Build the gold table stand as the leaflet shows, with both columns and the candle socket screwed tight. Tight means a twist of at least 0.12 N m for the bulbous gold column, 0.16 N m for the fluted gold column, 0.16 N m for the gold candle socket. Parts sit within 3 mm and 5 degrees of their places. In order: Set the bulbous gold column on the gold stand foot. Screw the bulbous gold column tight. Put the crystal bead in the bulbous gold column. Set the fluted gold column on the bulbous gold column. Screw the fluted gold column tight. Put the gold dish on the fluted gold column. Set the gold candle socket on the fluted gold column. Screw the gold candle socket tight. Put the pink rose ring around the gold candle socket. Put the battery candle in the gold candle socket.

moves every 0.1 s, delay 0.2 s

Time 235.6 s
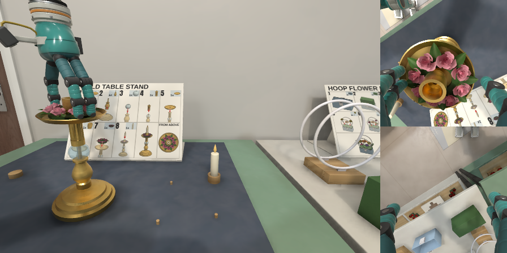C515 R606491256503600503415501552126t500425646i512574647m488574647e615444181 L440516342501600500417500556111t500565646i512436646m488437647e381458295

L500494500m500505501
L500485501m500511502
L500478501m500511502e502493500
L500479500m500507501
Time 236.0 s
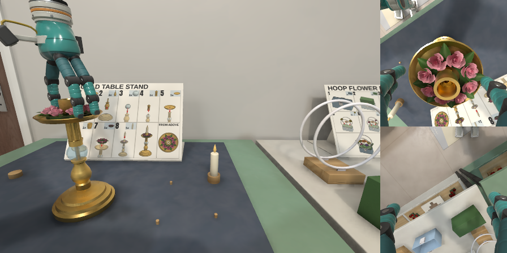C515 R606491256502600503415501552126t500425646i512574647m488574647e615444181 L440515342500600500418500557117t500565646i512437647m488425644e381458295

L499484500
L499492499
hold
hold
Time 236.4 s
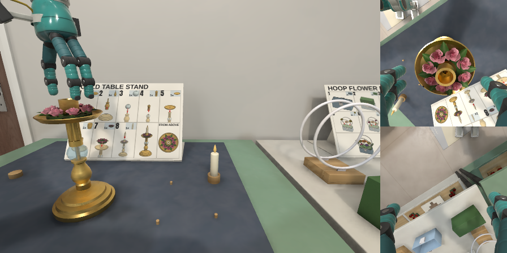C515 R606491256503600503415501552126t500425646i512574647m488574647e615444181 L440507342500600500418500557111t500565646i512437647m488436646e382456295

hold
L500505501
L499510502
L499517503
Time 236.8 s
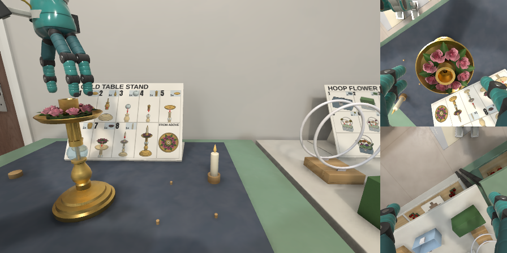C515 R606491256503600503415501552126t500425646i512574647m488574647e615444181 L440506342500600500418500557110t500564646i512437647m488437646e382456295

L499521503
L499519502
L499513502t500498500i500503500m500505500
L500506501500501500500t500490500i500511500m500512500
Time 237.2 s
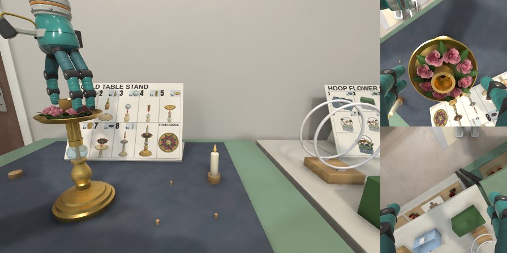C515 R606491256503600503415501552126t500425646i512574647m488574647e615444181 L439514343500600500418500557110t500564646i512437647m488437646e382457295

Lt500490500i500511500m500513500
L500500500t500491500i500511500m500513501
Lt500502500i500501500m500502501
Lt500501501i500503501m500504501
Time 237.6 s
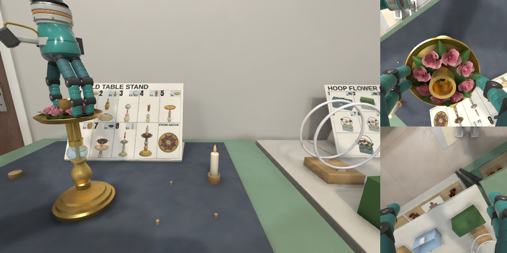C515 R606491256503600503415500552126t500425646i512574647m488574647e615444181 L439516343500600500418500557096t500557646i512444647m488444646e382458295

Lt500496501i500505501m500506501
Lt500493501i500506501m500507501
Lt500492500i500508500m500510500
Lt500492500i500509500
Lm500510500
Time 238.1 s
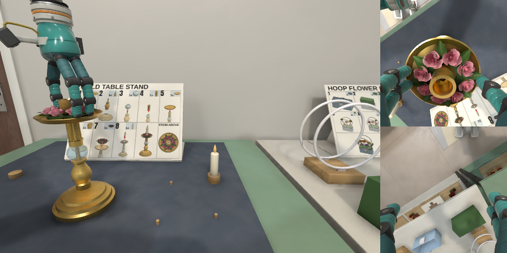C515 R606491256502600503415500552126t500425646i512574647m488574647e615444181 L439516343501600500418501557095t500557646i512444647m488445647e382458295

Lt500491501i500511501
Li500511501
L499500500
L499499501
L500498500
L500497500
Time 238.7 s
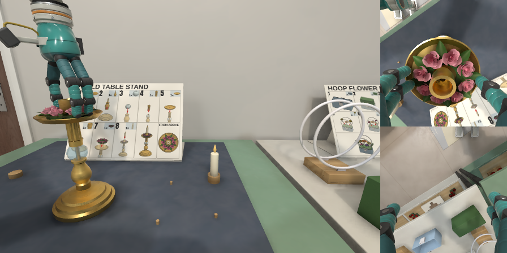C515 R606491256502600503415500552126t500425646i512574647m488574647e615444181 L439516343500600500418500557093t500557646i512444646m488448646e382458295

L500497500
L500497500
hold
L500500500500499500500
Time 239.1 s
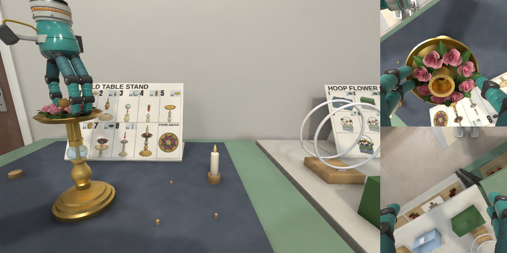C515 R606491256503600503415501552126t500425646i512574647m488574647e615444181 L439515343500600500418500557093t500557646i512445647m488449646e382458295

R500500500
hold
hold
hold
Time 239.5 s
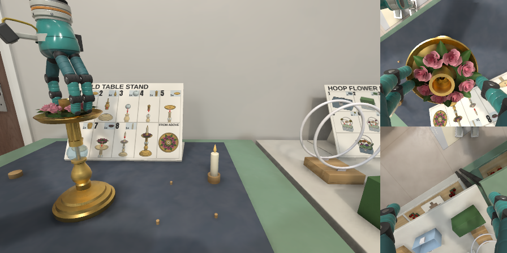C515 R606491256503600503415501552126t500425646i512574647m488574647e615444181 L439514343500600500418500557093t500557646i512445647m488449646e382458295

L501500499
L502500499
L502501499
L502502499
L502503499
L501504500
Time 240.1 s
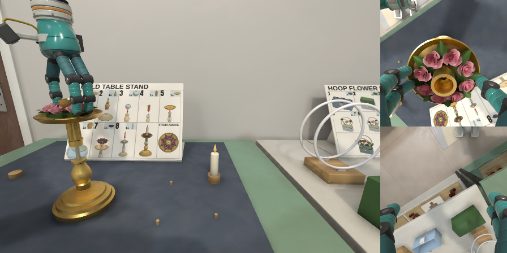C515 R606491256503600503415501552126t500425646i512574647m488574647e615444181 L440515343500600500418500557093t500557646i512445647m488449646e382458295

L500503500
L500502500t500493500i500507500m500505500
Lt500497500i500502500m500502500
Lt500501500i500499500m500499500
Lt500502500i500498500m500497500
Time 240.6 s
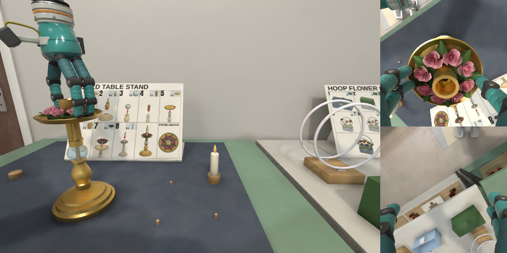C515 R606491256503600503415501552126t500425646i512574647m488574647e615444181 L440516343500600500418500557093t500558646i512445647m488449646e382458296

Lt500503500i500497500m500496500
hold
Li500499500
Lt500500501m500496500
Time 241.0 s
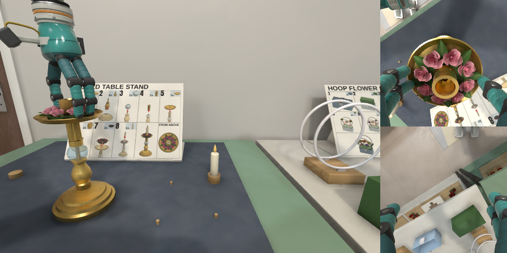C515 R606491256502600503415501552126t500425646i512574647m488574647e615444181 L440516343501600500418500557098t500560646i512443647m488448646e382458296

Lt500499500
Lm500495501
Lt500502500i500498500m500491501
Lt500505500i500495500m500485500
Lt500504500m500483499
Lm500482498
Lm500497499
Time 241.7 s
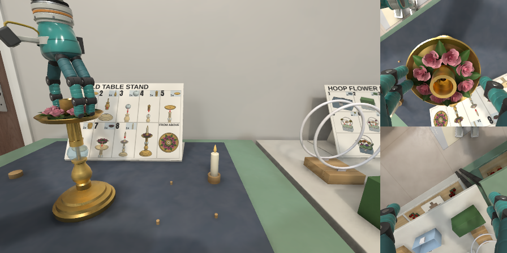C515 R606491256503600503415501552126t500425646i512574647m488574647e615444181 L440516343501600500417500556102t500563646i512440647m488446647e382458295

Lm500504501
Li500499500m500506501
L499498500
L499494501
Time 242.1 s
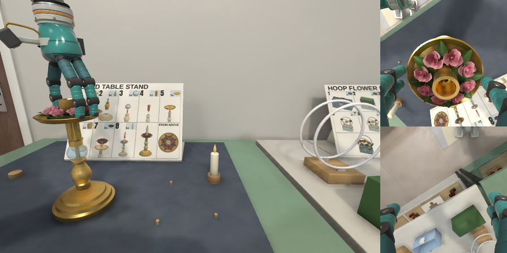C515 R606491256503600503415501552126t500425646i512574647m488574647e615444181 L440516343500600500418500557112t500565646i512438647m488433646e382458296

L500486501
L501479500
L500479499
L500484500
